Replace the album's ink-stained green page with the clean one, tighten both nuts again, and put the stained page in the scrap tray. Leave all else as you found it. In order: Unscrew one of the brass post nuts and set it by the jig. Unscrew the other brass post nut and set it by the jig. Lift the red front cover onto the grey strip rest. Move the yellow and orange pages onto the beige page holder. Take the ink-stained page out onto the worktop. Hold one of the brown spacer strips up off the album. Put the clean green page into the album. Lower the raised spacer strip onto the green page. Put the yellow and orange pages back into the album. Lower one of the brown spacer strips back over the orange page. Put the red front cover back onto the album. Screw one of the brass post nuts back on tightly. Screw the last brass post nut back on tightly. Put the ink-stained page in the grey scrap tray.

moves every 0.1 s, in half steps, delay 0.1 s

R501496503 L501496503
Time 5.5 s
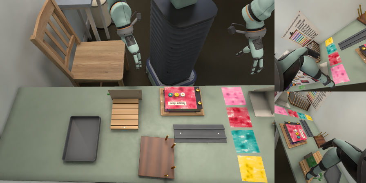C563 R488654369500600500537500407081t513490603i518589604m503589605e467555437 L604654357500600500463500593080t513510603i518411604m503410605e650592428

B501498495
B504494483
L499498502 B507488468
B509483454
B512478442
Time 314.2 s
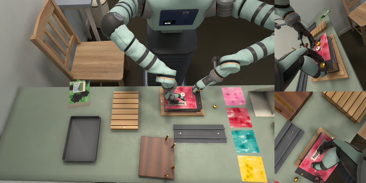C563 R541697334580557480445582514036t513515605i520563605m506564605e469615379 L567702351501600501586499550026t513480605i520441606m505442605e651635388

L496498500498402499500
Rm500511501 L496496498497394501500t500494500i500505500m500504500
L497496501497390501500t500492500i500506500m500505500
L497496501498390499500i500506500m500505500
L496496503497390496500t500494500i500506500m500505500e385458452
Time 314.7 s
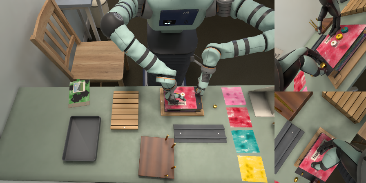C563 R541697334580557480445582514036t513515605i520563605m505564605e469615379 L567702351499600502507499600017t513475605i520446606m505445605e642634381

L497496501497416496500t500499500i500506500m500505500
L497496501499500497500i500502500m500505500
L499498502501574498500t501496499i500503499m500501499
L504498502500604500500t502490497i500503498m500502498
L502498501499608502500t501486496i499505498m500504497
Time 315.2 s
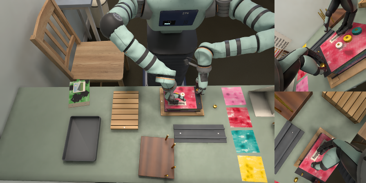C563 R541697334580557480445582514036t513515605i520563605m505563605e469615379 L566702351500600501500499600012t512474605i520450606m505449606e634631377

L500498500500610500500t501485495i499506498m500506498
L500496500500608500500i498507498e550500539
L500496500501602503500
L498496499501594503500t500487496
L499496497499590502500m500506497e502530496
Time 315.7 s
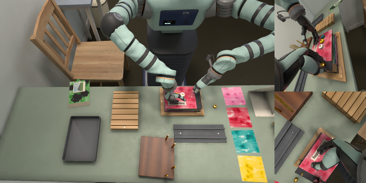C563 R541697334580557480445582514036t513515605i520563605m505563605e469615379 L567702351502600501584498554009t513471605i520449606m505449605e651635387

L497496496501592503500
L496496500503598504500
L496496500501604503500
L495496502502610501500
L495494502502610501500
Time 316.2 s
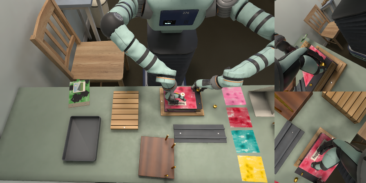C563 R541697334580557480445582514036t513515605i520563605m505563605e469615379 L567702351500600499594499465008t513471605i520449606m505450605e648645383

L495494502502586501500t500494498i499504499m500503499
Rm501512500 L496496503501542498500t500499500i500501500m500501500
L496496503501514498500t500501500i500499500m500499500
Li500498500m500498500
Rm501512501 Lt500501500i500497500m500497500
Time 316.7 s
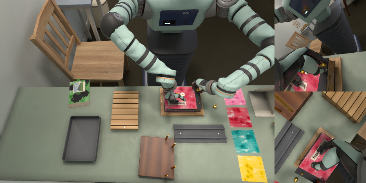C563 R541697334580557480445582514036t513515605i520563605m506563605e469615379 L567702351500600500565500424012t513473605i520448606m505449605e636649376

Lt500501500i500497500m500497500
Lt500507499i500493500m500493500
Lt500508499i500495500m500495500
Lt500506499i500497499
Rm500512502 Lt500502500
L499498502500492500500
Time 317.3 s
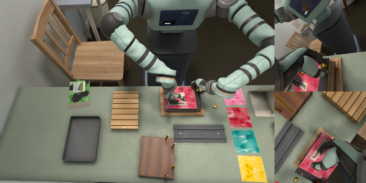C563 R541697334580557480445582514036t513515605i520563605m506563605e469615379 L566702351500600500565500424026t513481604i520442606m505442605e635649376

L499498502500454500500t500499500m501500500e532492516
L500498500500412500500
L502496501500394500500
L502496501498390499500
L500498500498394499500e541452534
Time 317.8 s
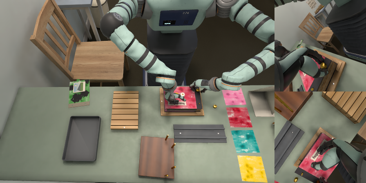C563 R541697334580557480445582514036t513515605i520563605m505564606e469615379 L566702351501600500595499469026t513480604i520442605m506442605e646646382

L499496502499398502500
L498496504499402502500
L498496504499408502500
L496498503499406502500
L497496501497398501500
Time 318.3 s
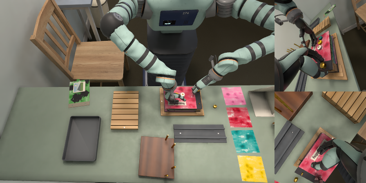C563 R541697334580557480445582514036t513515605i520563605m505564606e469615379 L567702351501600501580498559026t513480604i520442605m506442605e651635387

L498496499497392501500t500495500i500504500m500505500
L496496498498390499500
L496496500496388498500i500504500m500505500
L497496501497390496500t500496500i500504500m500505500e388454456
L500496500497432496500t500496500i500504500m500505500
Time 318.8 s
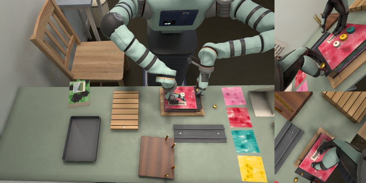C563 R541697334580557480445582514036t513515605i520563605m505564606e469615379 L566702351499600501492499600017t513476604i520445605m506446605e636633377

Rm500511500 L499496502499518497500t500496500i500504500m500505500
L501498503501582498500t500501500i500504500m499500499
L504498502500606500500
L502498501499610502500t500495498i499501499m500504498
L499498502499610502500t500490497i498503498m500507498
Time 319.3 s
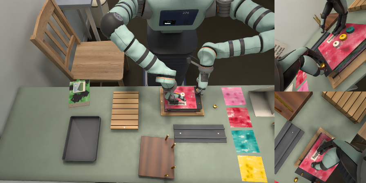C563 R541697334580557480445582514036t513515605i520563605m505563605e469615379 L566702351501600501514499599013t513475605i521449606m505448605e641635380

L499498502500608500500t501487496i498505498m500508498
L500496500501600503500t501489497
L498496499501592503500
Rm500511502 L499496497499592502500i499506498e499532493
L498496499501598503500
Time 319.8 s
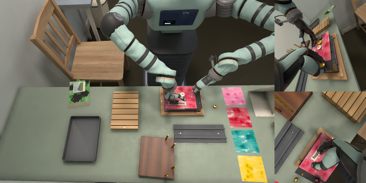C563 R541697334580557480445582514036t513515605i520563605m505563605e469615379 L567702351502600500590498544010t514472604i520449605m505450605e652636388

L498496499503604504500
Rm501512501 L497496501502608501500
Rm501512501 L496496503502608501500
L496496503502606501500t499492498m500505498
L497496501502574501500t500496499i500502499m500502499e439506466
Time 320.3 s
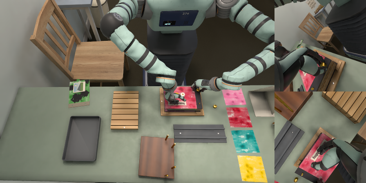C563 R541697334580557480445582514036t513515605i520563605m505563606e469615379 L567702351500600500587500450010t514472604i520449605m505451606e643648380

L497494501t501500500i500499500m500499500
L499496502501470498500t501501500i500499500
L499496502499420497500t500501500i500498500m500498500
L501496503498398499500t500502500i500498500m500498500
L501498503500392500500t500504500i500495500m500495500e558468541
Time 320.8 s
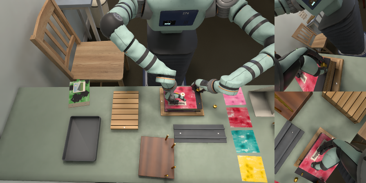C563 R541697334580557480445582514036t513515605i520563605m505563606e469615379 L566702351501600500585499447014t514475605i520447605m505449606e642648379

L499498502500392500500t499506500m500493500
L500498500499396502500t499504500m500493500
L499498502499402502500
L497496505499406502500i500499500
L495496504499406502500m500499500
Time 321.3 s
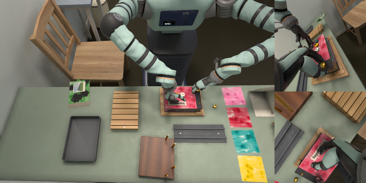C563 R541697334580557480445582514036t513515605i520563605m506563606e469616379 L567702351502600500591498541025t513480605i520442605m505441605e652637388

L497498501499398502500
L496498498497392501500t499495500i500504500m500504500
L496496500498390499500i500505500m500505500
L497496501498390499500t500495500i500505500m500505500
L497496501499390497500t500496500i500505500m500505500e393458454
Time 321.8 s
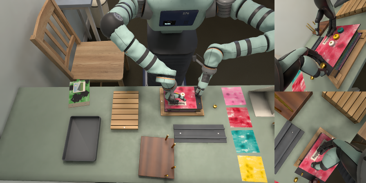C563 R541697334580557480445582514036t513515605i520563605m506563606e469616379 L567702351499600502517499598020t513477605i520444605m505444605e642635380

L497496501497416496500t500496500i500505500m500505500
L497496501497498496500t500499500i500505500m500505500
Rm500513500 L500498500498574499500t500501500
L504498502500604500500t501495498i499501499m500503498
L502498501500610500500t501489497i499502499m500504498
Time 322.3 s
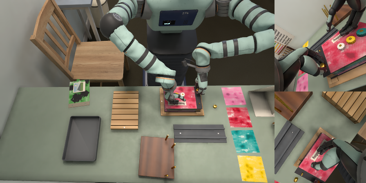C563 R541697334580557480445582514036t513515605i520563605m505563605e469615379 L566702351500600501489499599013t512475605i520451606m505449606e635633377

L499498502500610500500t501486496i499504498m500504497
L499498502499608502500
L500498500501600503500i499505498m500505498
L498496499501594503500t500490497
Rm501512502 L497496496501594503500i499506498e498522495
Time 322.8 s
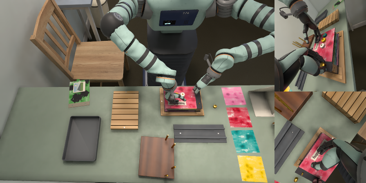C563 R541697334580557480445582514036t513515605i520563605m505564605e469615379 L567702351502600500579499562010t513472604i520449605m506449605e652637387

L497496496502596501500
L498496499502602501500
L497496501501606503500
Rm500512501 L495496502504608502500
L496496503503608499500
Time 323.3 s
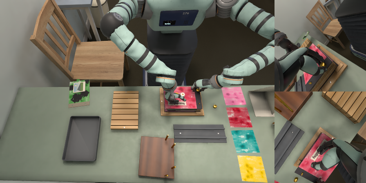C563 R541697334580557480445582514036t513515605i520563605m506564606e469615379 L567702351501600499596499473010t513472604i521449605m506449605e647646383

L497494501502582501500t500495499i499503499m500502499
L497494501500540500500t501500500i500499500m500499500
Lt500501500i500499500
L499496502501502498500t500501500i500498500m500498500
Lt500502500i500498500m500498500
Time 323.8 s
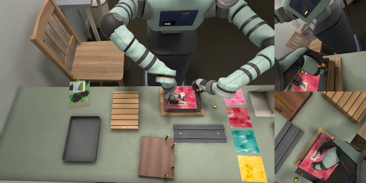C563 R541697334580557480445582514036t513515605i520563605m505564606e469615379 L567702351499600499565500424013t514474605i521448605m506448605e636650376

Lt500503500i500497500m500496500
Lt500506500i500495500m500494500
hold
Lt499503500i499497500
hold
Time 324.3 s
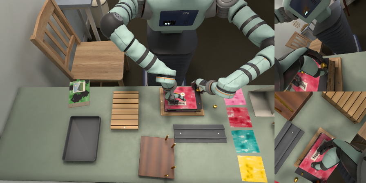C563 R541697334580557480445582514036t513515605i520563605m505563606e469615379 L566702351500600500565500424024t513479605i521443605m506442605e636650376

L499498502500470500500
L499498502500426500500e551490528
L499498502500400500500
L499498502500392500500
L502498501498392499500
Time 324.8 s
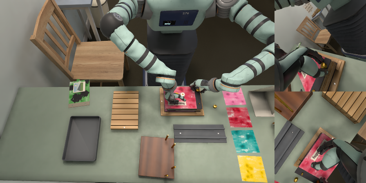C563 R541697334580557480445582514036t513515605i520563605m505564606e469615379 L566702351501600500592499461026t512480605i520442605m506441605e645647381

L500498500497396501500
L498498504499402502500
L497498505501406503500i500499500
Rm500510500 L498498504499406502500
L499498502498400499500m499500500
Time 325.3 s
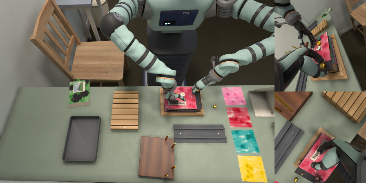C563 R541697334580557480445582514037t513515605i520563605m505565606e469616379 L567702351501600501584498554026t512480605i520442605m506441605e652637388

Rm501509500 L497496501497394501500t500496500i500502500m499503500
L496496498497390501500t500494500i500504500m500505500e428488452
Rm501508501 L497498501498390499500t500494500
Rm500508501 L497498501499390497500t500494500i500505500m500505500
L499496502497404496500t500495500i500505500m500505500
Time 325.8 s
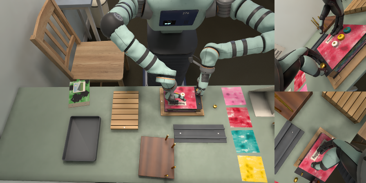C563 R541697334580557480445582514037t513515605i520563605m506565605e469615379 L566702351499600501501499600018t512475605i520445605m505445605e638635378

Rm500508501 L499496502497482496500t501499500m500505500
Rm500508501 L499498502499564497500i500505500m500500499
Rm500508501 L502498501500600500500t501496499i500501500m500502499e593542539
L502498501500608500500t501491497i499502499m500503498
L501498503500612500500t500487496i499503498m500506498
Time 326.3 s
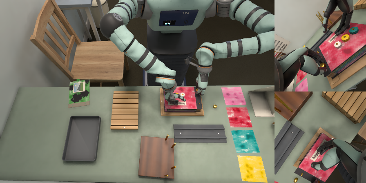C563 R541697334580557480445582514037t513515605i520563605m505564605e469615379 L566702351500600501505499600012t513474605i520449606m505448605e639636378

L499498502500612500500t500486496i499504498
Rm500507501 L500498500501604503500m500506498
L500496500501598503500t500488496
L499496497501596503500e503524499
Rm500506501 L497496496501596503500
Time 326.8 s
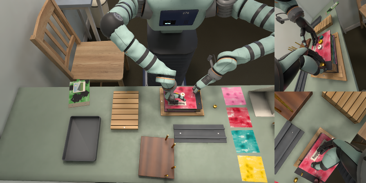C563 R541697334580557480445582514037t513515605i520563605m505564605e469615379 L567702351502600500587498549010t513471604i520449605m506448605e652637388

L496496498501602503500
L496496500501606503500t498488496i499505499
L496496500502610501500
Rm500506501 L495496502502610501500
L495496502502586501500t499494498i500503499m500503499
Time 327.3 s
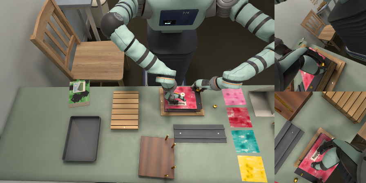C563 R541697334580557480444582514036t513515605i520563605m505564605e469615379 L567702351501600499590499456010t513471604i520449605m506449605e644649381

Rm500506501 L495496502500544500500t501500500i500499500m500501500
L496496503501490498500t501501500m500499500
L498496504501434498500t500501500i500498500m500498500e543492522
L499496502500400500500t500501500i500498500m500497500
L501498503500392500500t500501500i500497500m500496500
